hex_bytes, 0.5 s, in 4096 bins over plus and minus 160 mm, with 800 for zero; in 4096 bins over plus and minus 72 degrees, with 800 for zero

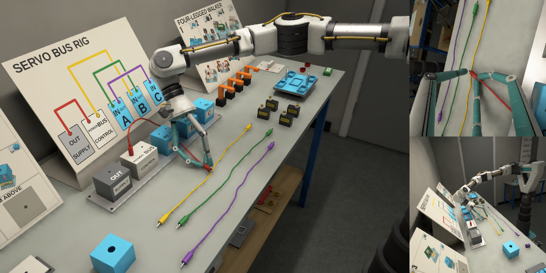R -7 600 720, 39 76 -52, -45 65 61, 21, tips 0 -36 200, 7 1 195, -7 1 195. Base. Camera 610, 0 57 82, 100 1 0

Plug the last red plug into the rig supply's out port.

8B55BC59F78785978CE75800800800800800800800800800800800800
